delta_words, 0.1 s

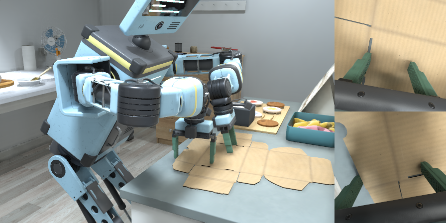R 88 427 999, 2 100 -1, 93 -2 -36, 110. L 232 430 1107, 25 96 -10, -36 0 -93, 70. Base. Camera 447, 0 27 96, 100 -1 0

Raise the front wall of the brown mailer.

R right 3 up 4 near 1 tipaway 0 L left 1 down 11 away 1 cw 1 tipleft 1 B500500500
